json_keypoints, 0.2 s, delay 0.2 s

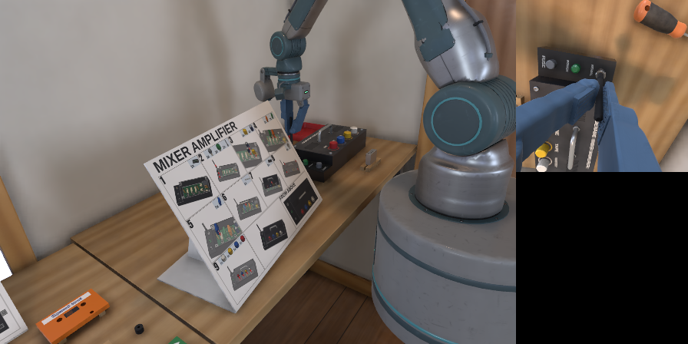R 513 -142 935, 0 0 -100, 100 -9 0, 6. Base. Camera -46 691 1282, 58 -69 -43, -78 -62 -7
{"arm": {"points": [513.2, -141.5, 1055.4, 500.0, -140.7, 935.4, 526.0, -143.0, 935.4]}, "base": [0.0, 0.0, 0.000]}

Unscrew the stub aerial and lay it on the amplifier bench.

{"arm": {"points": [513.3, -137.3, 1055.1, 505.7, -144.6, 935.1, 520.7, -130.8, 935.1]}, "base": [0.0, 0.1, 0.000]}
